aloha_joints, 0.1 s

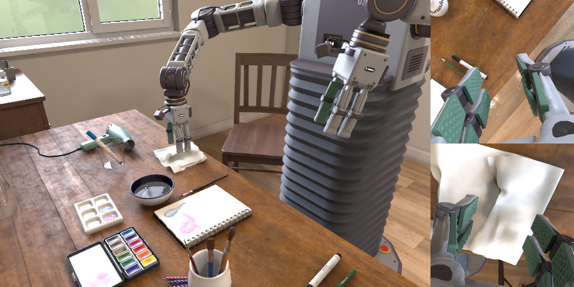R joints 72 63 -94 103 -103 72 -129, 520 -325 47, 0 0 -100, -15 -99 0, 69. L joints 87 71 -79 130 -92 82 -156, 472 222 289, 21 -15 -97, -57 -82 0, 45. Torso joints 355. Camera 1019 552 535, -54 -72 -44, -80 61 -2
[1.515, 1.241, -1.386, 2.262, -1.605, 1.440, -2.726, 0.40, 1.256, 1.106, -1.643, 1.806, -1.800, 1.264, -2.250, 0.61, 0.355]

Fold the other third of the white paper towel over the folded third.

[1.515, 1.241, -1.386, 2.262, -1.604, 1.439, -2.727, 0.40, 1.230, 1.101, -1.653, 1.796, -1.822, 1.229, -2.238, 0.61, 0.355]
